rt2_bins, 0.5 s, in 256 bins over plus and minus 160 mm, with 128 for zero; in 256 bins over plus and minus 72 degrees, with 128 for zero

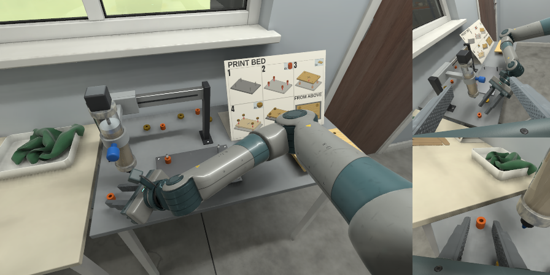R 492 158 44, 48 70 -53, 83 -56 1, 43. L 402 311 391, 37 -82 -44, -91 -41 0, 110. Base. Head -14 44. Camera 134 -17 574, 70 -17 -70, -24 -97 0

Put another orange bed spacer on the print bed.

0 135 138 119 128 128 128 170 128 128 128 128 128 128 36 128 128 128 128 128
